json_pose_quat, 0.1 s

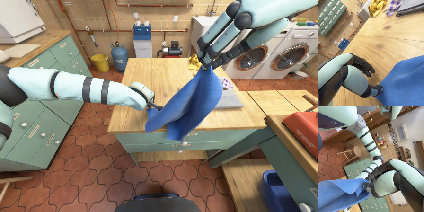R 384 -103 1152, 29 27 -92, -23 95 20, 0, tips 16 36 102, 18 51 105, 4 47 104. L 567 11 837, 9 -2 -100, -97 21 -9, 32, tips 13 -17 104, 18 -62 105, 3 -62 105. Base. Head -3 34. Camera 220 -6 1240, 64 -4 -77, -5 -100 1
{"right": {"position": [0.384, -0.103, 1.152], "rotation": [0.163, -0.099, 0.974, 0.119], "gripper": 0.000, "thumb": [0.016, 0.036, 0.102], "index": [0.018, 0.051, 0.105], "middle": [0.004, 0.047, 0.104]}, "left": {"position": [0.567, 0.011, 0.837], "rotation": [0.030, -0.627, 0.777, -0.036], "gripper": 0.032, "thumb": [0.013, -0.017, 0.104], "index": [0.018, -0.062, 0.105], "middle": [0.003, -0.062, 0.105]}, "base": [0.000, 0.000, 0.000], "head": [-0.052, 0.600]}

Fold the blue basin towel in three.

{"right": {"position": [0.385, -0.104, 1.150], "rotation": [0.162, -0.100, 0.974, 0.119], "thumb": [0.015, 0.052, 0.095], "index": [0.017, 0.034, 0.098], "middle": [0.004, 0.043, 0.102]}, "left": {"position": [0.583, 0.017, 0.834], "rotation": [0.033, -0.627, 0.777, -0.039], "gripper": 0.031, "thumb": [0.011, -0.019, 0.104]}, "head": [-0.052, 0.602]}
